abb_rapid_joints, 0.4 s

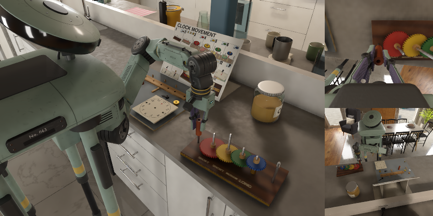R joints -31 113 60 124 -126 -99 -110, 473 -210 114, 1 0 -100, 13 -99 0, 19. Torso joints 615. Base. Camera -66 -660 719, 51 62 -60, 75 -66 -5
MoveAbsJ [-30.9,113.3,59.9,124.0,-125.9,-99.3,-109.8], vmax, fine, tool0;
g_MoveTo 19.2;
Set_torso [614.8];
Set_base [0.0,0.0,0.0];

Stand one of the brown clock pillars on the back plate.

MoveAbsJ [-31.1,110.5,64.2,128.4,-121.7,-95.8,-111.1], vmax, fine, tool0;
g_MoveTo 10.4;
Set_base [-0.3,0.0,0.0];
